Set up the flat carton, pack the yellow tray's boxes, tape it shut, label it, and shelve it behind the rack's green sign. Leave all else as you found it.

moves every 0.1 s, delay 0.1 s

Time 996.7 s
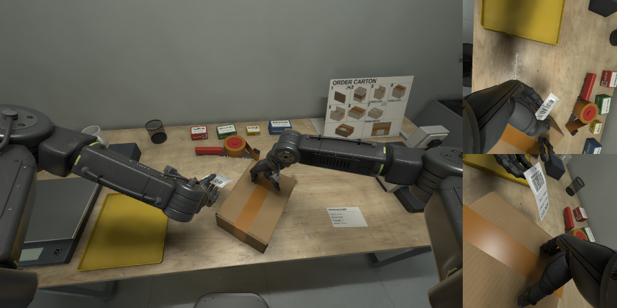C548 R531635336526595481425532558081t513489603i517588605m503590605r490590602l476588586e600567295 L486620329544531584533407517026t512480604i517441605m504441605r489441602l477439592e413551303 E500549

hold
hold
hold
hold
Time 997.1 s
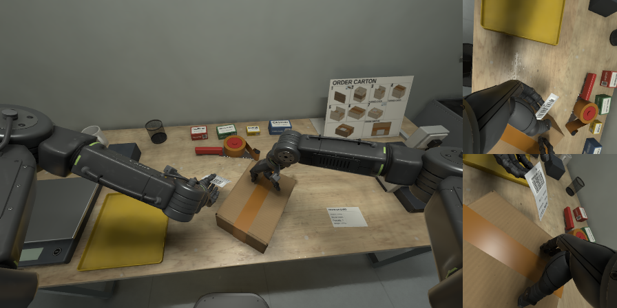C548 R531635336526595481425532558081t513489603i517588605m503590605r490590602l476588586e600567295 L486620329544531584533407517026t512480604i518441606m504441605r489441602l477439592e413551303 E500549

hold
hold
hold
R500496497
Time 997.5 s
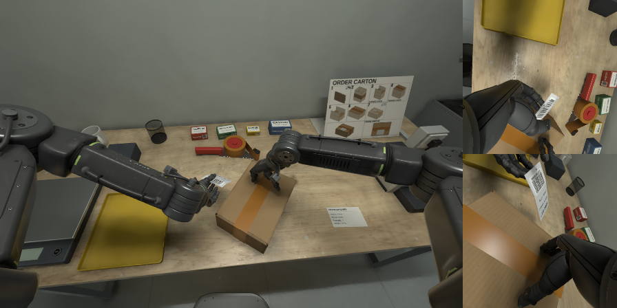C548 R531635336526595481425532558081t513489603i517588605m503590605r490590602l476588586e600567295 L486620329544531584533407517026t512480604i518441606m504441605r489441602l477439592e413551303 E500549

R500490496
R500483494499499500500 Li500500499
R501477493m501498500e505487499
R503476491500498500500m501496501 L502498498i499500499
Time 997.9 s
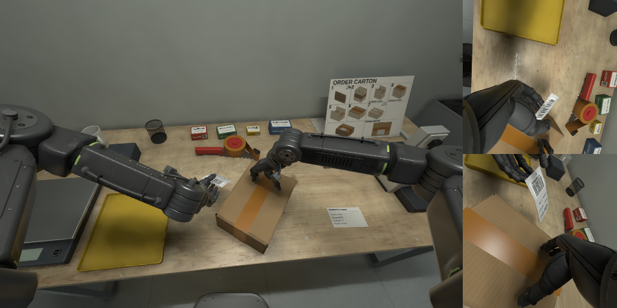C548 R531631334526595481424532557081t513489603i517588605m503594604r490590602l476588586e601565294 L486620328544531584533407517025t512480604i518441605m504441605r489441602l477439592e413551302 E500549

R507478490m501496501 L505497498500501500500
R513480488 L512494499500502500500
R518481487 L520492499500503500500i500500501
R520482487 L526491499499503500500
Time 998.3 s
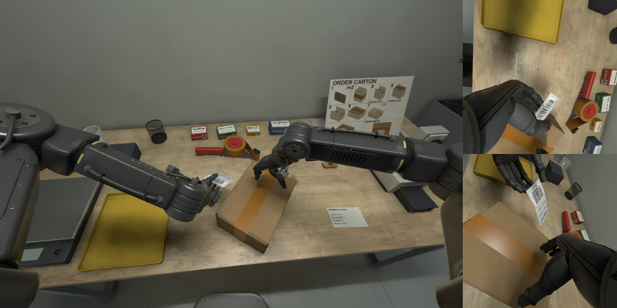C548 R535625331526595482424532556081t513489603i517588605m504590605r490590602l476588586e606561291 L490618328545531583533407517026t512480604i517441605m504441605r489441602l477439592e415550304 E500549

R520485489 L530492499499503500500
R514490492 L531494499
R508494495 L529497498500503499500
L527499498500503499500
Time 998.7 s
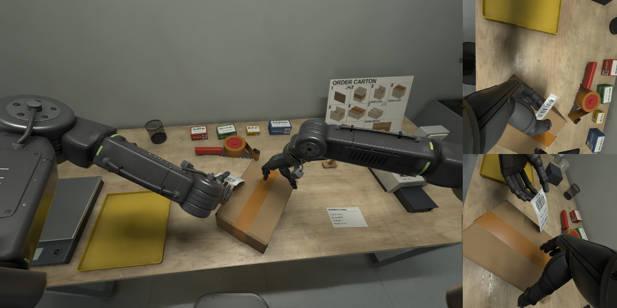C548 R540621329526595481424532556081t513489603i517588605m504590605r490590602l476588586e610559287 L499616328548532582534407517026t512480604i517441606m504441605r489441602l477439592e423550307 E500549

L525501499500503499500i501500500
L525502499500503499500
L525504499
L522504498500502500500
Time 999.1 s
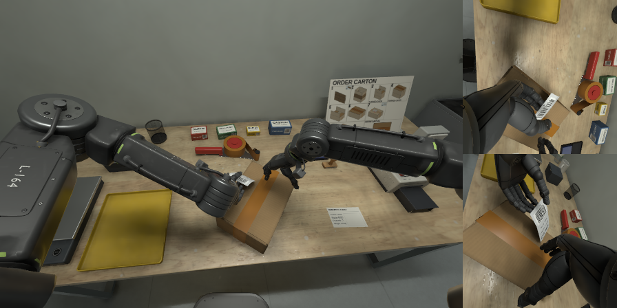C548 R540620328526595481424532556081t513489603i517588605m504590605r490590602l476588586e610559287 L508617328551532580533407516025t512480604i518441606m504441605r489441602l477439592e431551309 E500549

L516504497500502500500
L509502498
Li500500499
hold
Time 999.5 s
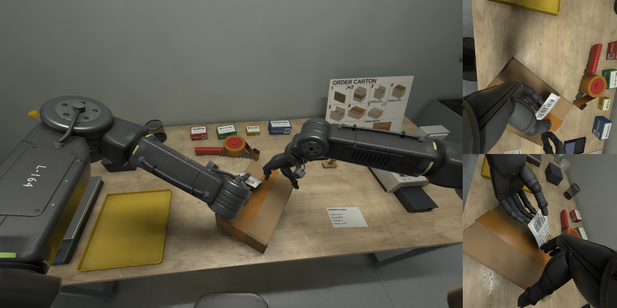C548 R540620328526595481424532556081t513489603i517588605m504590605r490590602l476588586e610559287 L513618328552532579534407515025t512480604i518441605m504441605r489441602l477439592e435553310 E500549

hold
Li499499500
hold
hold
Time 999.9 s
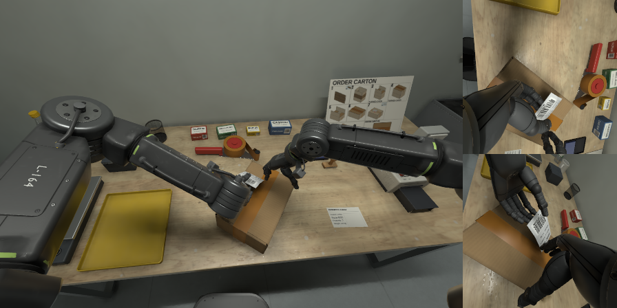C548 R540620328526595481424532556081t513489603i517588605m504590605r490590602l476588586e610559287 L513618328552532579534407515026t512480604i517441605m504441605r489441602l477439592e435553310 E500549

hold
hold
L498499498i500500501
hold
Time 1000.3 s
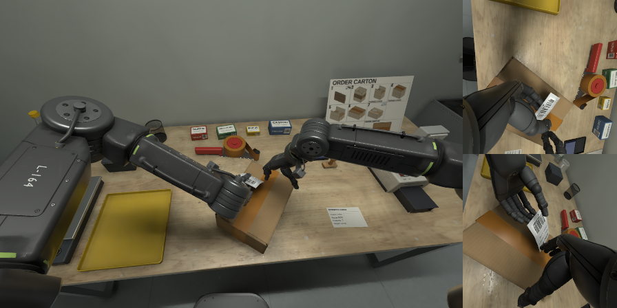C548 R540620328526595481424532556081t513489603i517588605m504590605r490590602l476588586e610559287 L513618328552532579534407515026t512480604i517440605m504441605r489441602l477439592e435553310 E500549

Li500501501
L499500499
hold
hold
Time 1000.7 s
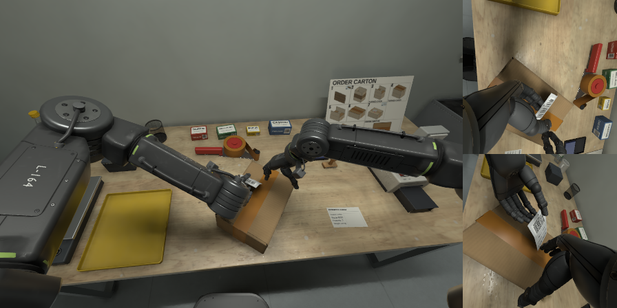C548 R540620328526595481424532556081t513489603i517588605m504590605r490590602l476588586e610559287 L513618328552532579534407515025t512480604i517441606m504441605r489441602l477439592e435553310 E500549

Li501501499
hold
Li501500499
hold
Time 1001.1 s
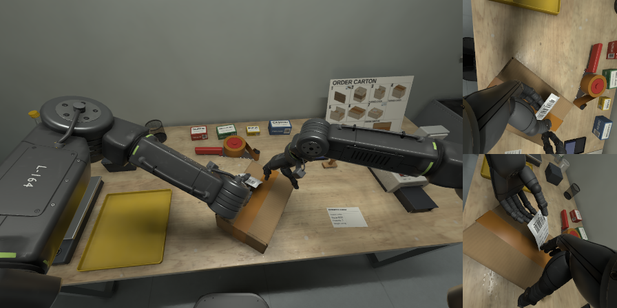C548 R540620328526595481424532556081t513489603i517588605m504590605r490590602l476588586e610559287 L513618328552532579534407515025t512480604i518442605m504441605r489441602l477439592e435553310 E500549

Li500499500
hold
hold
hold
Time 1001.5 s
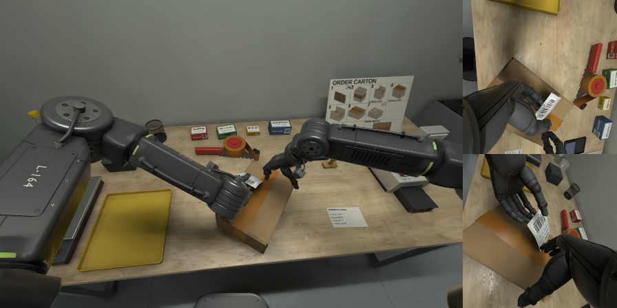C548 R540620328526595481424532556081t513489603i517588605m504590605r490590602l476588586e610559287 L513618328552532579534407515025t512480604i518441605m504441605r489441602l477439592e435553310 E500549

Li499499500
hold
hold
hold
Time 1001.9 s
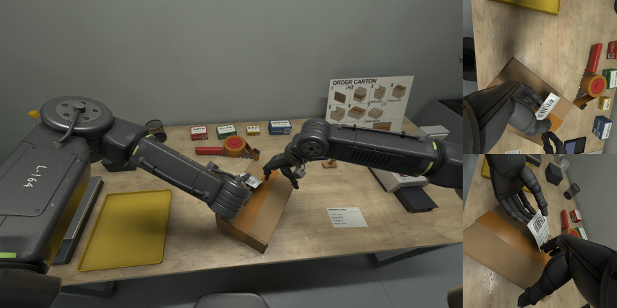C548 R540620328526595481424532556081t513489603i517588605m504590605r490590602l476588586e610559287 L513618328552532579534407515026t512480604i517441605m504441605r489441602l477439592e435553310 E500549

hold
Li500501501
hold
hold
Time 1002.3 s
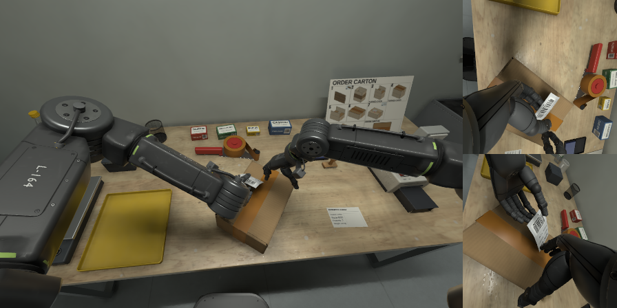C548 R540620328526595481424532556081t513489603i517588605m504590605r490590602l476588586e610559287 L513618328552532579534407515026t512480604i517441606m504441605r489441602l477439592e435553310 E500549

hold
hold
Li501500499
hold
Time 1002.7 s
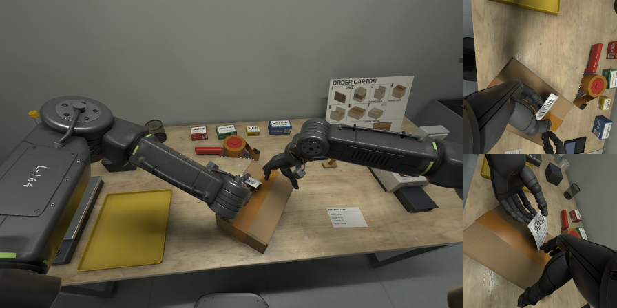C548 R540620328526595481424532556081t513489603i517588605m504590605r490590602l476588586e610559287 L513618328552532579534407515025t512480604i517442606m504441605r489441602l477439592e435553310 E500549

hold
hold
hold
hold
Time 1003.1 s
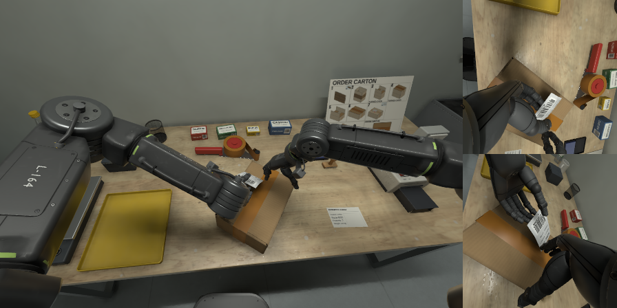C548 R540620328526595481424532556081t513489603i517588605m504590605r490590602l476588586e610559287 L513618328552532579534407515025t512480604i518441605m504441605r489441602l477439592e435553310 E500549

hold
hold
hold
Li499500500
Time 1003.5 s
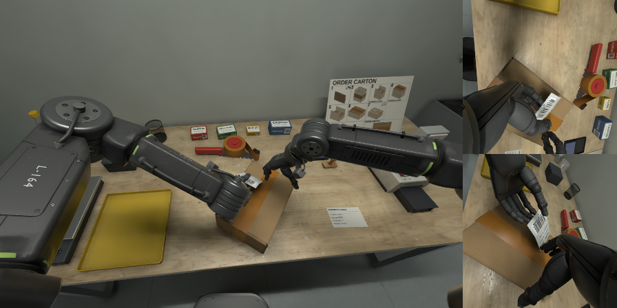C548 R540620328526595481424532556081t513489603i517588605m504590605r490590602l476588586e610559287 L513618328552532579534407515025t512480604i518441605m504441605r489441602l477439592e435553310 E500549

hold
hold
hold
hold
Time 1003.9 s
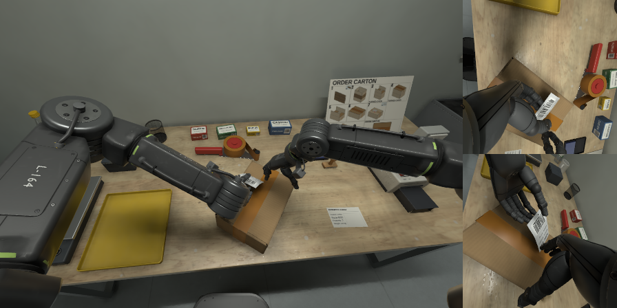C548 R540620328526595481424532556081t513489603i517588605m504590605r490590602l476588586e610559287 L513618328552532579534407515025t512480604i517441605m504441605r489441602l477439592e435553310 E500549

Li500499501
hold
hold
hold
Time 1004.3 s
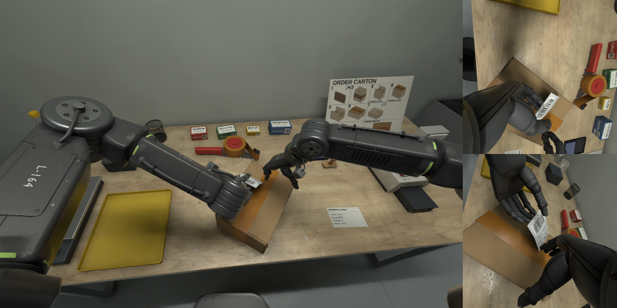C548 R540620328526595481424532556081t513489603i517588605m504590605r490590602l476588586e610559287 L513618328552532579534407515026t512480604i517440606m504441605r489441602l477439592e435553310 E500549

Li501501500
hold
Li501501499
hold
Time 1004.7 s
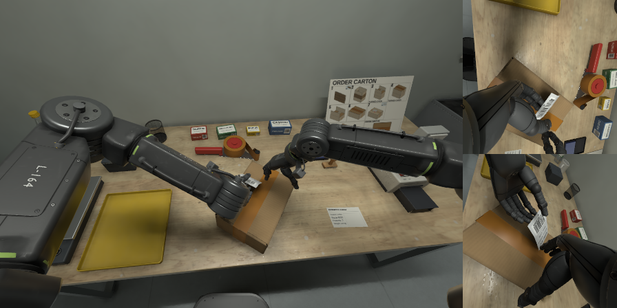C548 R540620328526595481424532556081t513489603i517588605m504590605r490590602l476588586e610559287 L513618328552532579534407515026t512480604i518441606m504441605r489441602l477439592e435553310 E500549

hold
hold
hold
Li499500500
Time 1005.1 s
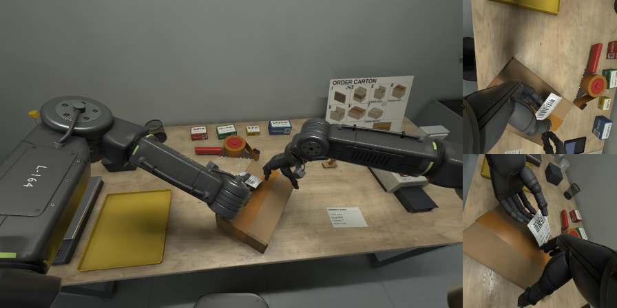C548 R540620328526595481424532556081t513489603i517588605m504590605r490590602l476588586e610559287 L513618328552532579534407515025t512480604i518441605m504441605r489441602l477439592e435553310 E500549

hold
hold
hold
hold
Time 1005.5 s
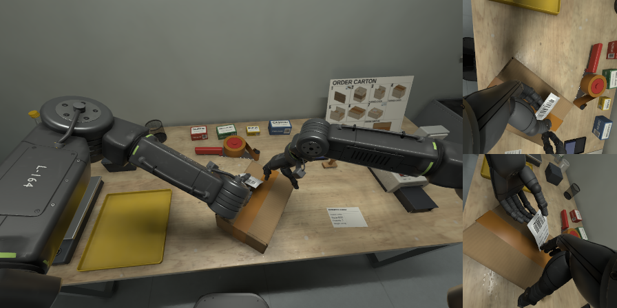C548 R540620328526595481424532556081t513489603i517588605m504590605r490590602l476588586e610559287 L513618328552532579534407515025t512480604i517441605m504441605r489441602l477439592e435553310 E500549

hold
hold
R499500499 L499502499499500500500
R498501500 L498505499
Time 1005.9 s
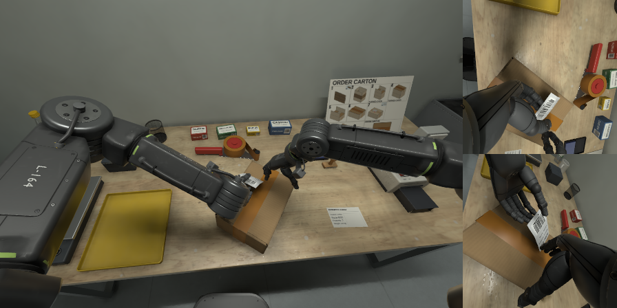C548 R540620328526595481424532556081t513489603i517588605m504590605r490590602l476588586e610559287 L513619328552532579534407515025t512480604i517441605m504441605r489441602l477439592e435553310 E500549

R496502501 L497508499i500500501
R494503501 L496511498499500501500
R492504502 L496512497498500501500
R490504503 L495511495497500502500
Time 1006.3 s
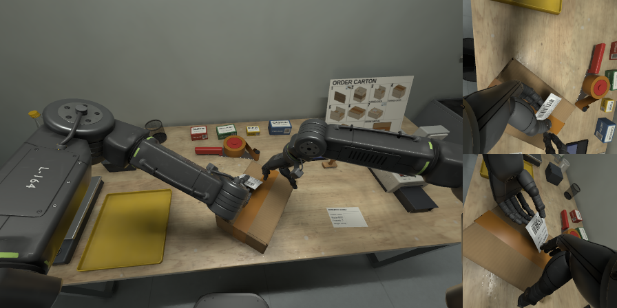C548 R539622329526595481424532556081t513489603i517588605m504590605r490590602l476588586e609560288 L512622328552534579534408517026t512480604i517441606m504441605r489441602l477439592e435554310 E500549

R489505503 L495510494497500502500i501500500
R487505502 L495510493497500502500i501500499
R486505502 L495511493496500502500
R486505502 L495512494496500502500
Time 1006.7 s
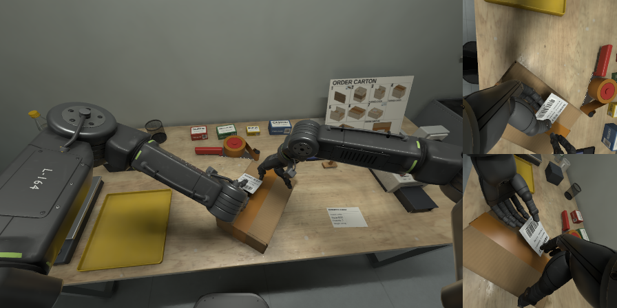C548 R535623330526595481424533556081t513489603i517588605m504590605r490590602l476588586e606561291 L510626326551538577536409520025t512480604i518441605m504441605r489441602l477439592e435556310 E500549

R486506502 L496512495495500503500
R486506501 L497511497494500503500
R487507500 L499510498494500504500
R488507499 L500508499493500504500i499500500
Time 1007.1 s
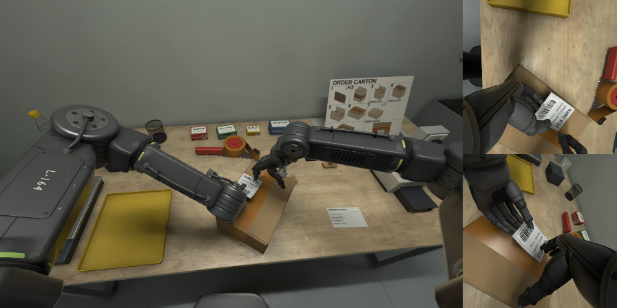C548 R531626331527595481424533556081t513489603i517588605m504590605r490590602l476588586e603563294 L510630325550544575540412526025t512480604i518441605m504441605r489441602l477439592e436557310 E500549

R489508498 L501508500493500504500
R489508497 L501506500493500504500
R490509496e493502505 L500505500495500503500
R492509495 L500502499496500503500
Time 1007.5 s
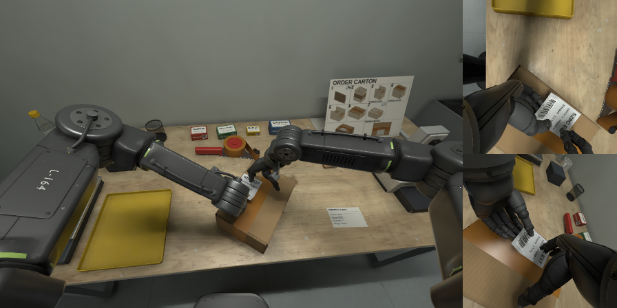C548 R527629331526595481424533556081t513489603i517588605m504590605r490590602l476588586e600564295 L510633325547552571543416532026t512480604i517441605m504441605r489441602l477439592e437557310 E500549

R494508494
R495508494
R496508494 Li500500501
R497509495
